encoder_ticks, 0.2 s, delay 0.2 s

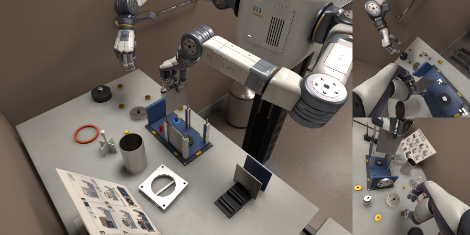R joints 8 91 -12 113 104 -51 -24, 459 -378 1098, 0 0 -100, 75 66 0, 28, tips 15 25 124, 23 69 125, 6 68 125, -10 41 66, -21 39 59. L joints 87 16 -80 100 88 -66 -14, 465 -101 1139, 15 8 -99, 7 99 9, 0, tips 16 -41 124, 22 -55 124, 4 -54 121, -10 -40 66, -21 -39 59. Torso joints 808. Base. Camera 907 404 1678, -46 -53 -71, -73 68 -3
2144,3087,1910,3335,3231,1463,1774,28,15,25,124,23,69,125,6,68,125,-10,41,66,-21,39,59,3034,2227,1133,3181,3044,1293,1890,0,16,-41,124,22,-55,124,4,-54,121,-10,-40,66,-21,-39,59,808,0,0,2048

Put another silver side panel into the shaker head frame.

2144,3088,1910,3336,3232,1464,1774,28,15,25,124,23,69,125,6,69,125,-10,40,66,-21,39,59,3013,2224,1125,3167,3049,1296,1861,0,17,-51,121,21,-49,122,4,-50,119,-10,-40,66,-21,-39,59,808,0,0,2048
